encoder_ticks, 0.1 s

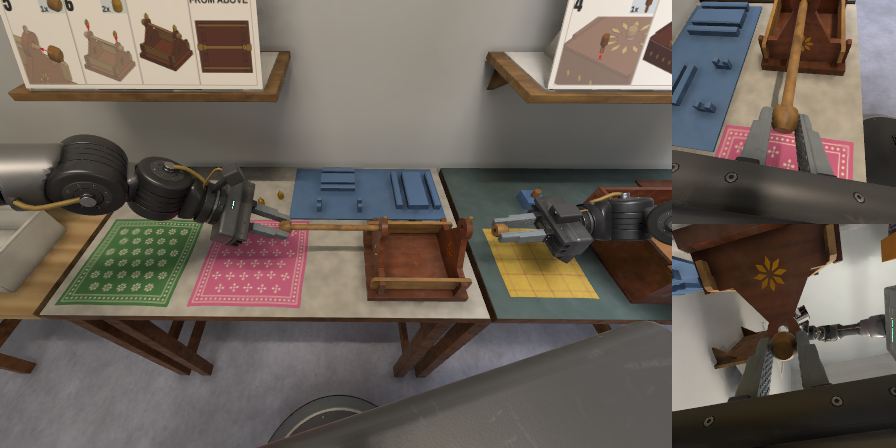R joints 114 102 -133 108 -27 61 46, 358 -419 137, 27 95 -18, -96 27 0, 25. L joints 102 30 -114 113 -19 11 65, 477 -5 139, -4 -78 -63, -93 25 -25, 24. Torso joints 656. Base. Head -15 50. Camera 125 -20 548, 62 -17 -77, -26 -97 0
3344,3212,540,3272,1745,2737,2576,25,3203,2393,755,3336,1834,2168,2792,24,656,0,0,2048,1877,2617

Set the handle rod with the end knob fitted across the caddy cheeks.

3344,3212,540,3272,1745,2737,2576,16,3203,2387,758,3336,1833,2163,2797,15,656,0,0,2048,1878,2616
